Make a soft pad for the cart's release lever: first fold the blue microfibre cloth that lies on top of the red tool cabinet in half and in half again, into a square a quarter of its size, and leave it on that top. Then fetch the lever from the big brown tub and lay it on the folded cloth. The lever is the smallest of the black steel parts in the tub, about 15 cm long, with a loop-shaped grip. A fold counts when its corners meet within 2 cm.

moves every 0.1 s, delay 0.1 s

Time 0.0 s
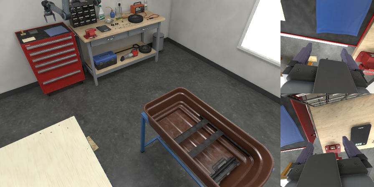C542 R275708927500600500581500559094e356673894 L209722844500600500581500559094e283686797

hold
B500503505
B500509517
B500517534
B501525548
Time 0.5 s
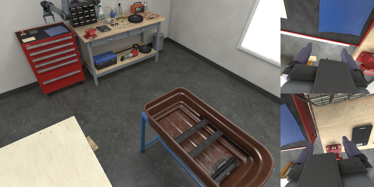C542 R270708923500600500579500562094e353673893 L207722837500600500579500562094e283686795

B502531558
B502534564
B502534565
B502531561
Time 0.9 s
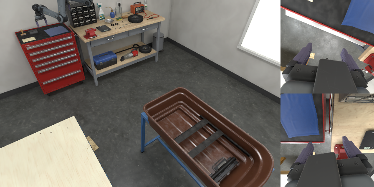C542 R242708897500600500566500575094e331673885 L196722802500600500566500575094e279686775

B502526552
B502520540
B501512524
hold
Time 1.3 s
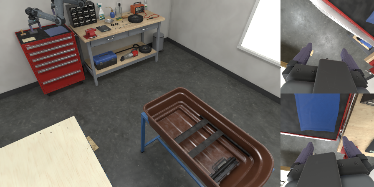C542 R223708874500600500554500584094e312673874 L192722773500600500554500584094e278686757

hold
hold
hold
hold
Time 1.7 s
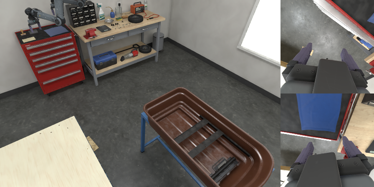C542 R223708874500600500554500584094e311673873 L192722772500600500554500584094e278686756

hold
R500501500 L500501500
R500507500e500507500 L500507500e500507500
R500514500e500515500 L500514500e500515500
R501519500e500520500 L501518500e500520500
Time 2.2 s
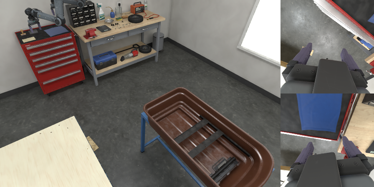C542 R223708874500600500554500584094e311674873 L192723772500600500554500584094e278687756

R500516500e500517500 L500516500e500518500
R500510500e499511501 L500511500e500511500
Re499503500
hold
